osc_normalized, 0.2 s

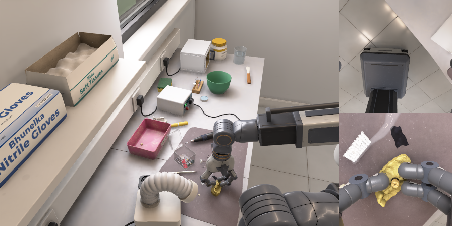R 447 -453 17, 0 -1 -100, -96 27 0, 10, tips 0 -15 130, 12 11 130, -12 13 131. L 666 -81 248, 0 0 -100, 0 -100 0, 126, tips 0 75 145, 12 -74 147, -12 -74 147. Camera 882 68 856, -35 -71 -61, -89 46 -3

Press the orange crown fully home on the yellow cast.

[0.000, 0.000, 0.000, 0.000, 0.000, 0.000, 0.84, 0.000, 0.000, 0.000, 0.000, 0.000, 0.000, 0.000, 0.000, 0.000, 0.000, 0.000, 0.000, 0.000, 0.000, 0.000, -1.00, 0.000, 0.000, 0.000, 0.000, 0.000, 0.000, 0.000, 0.000, 0.000]
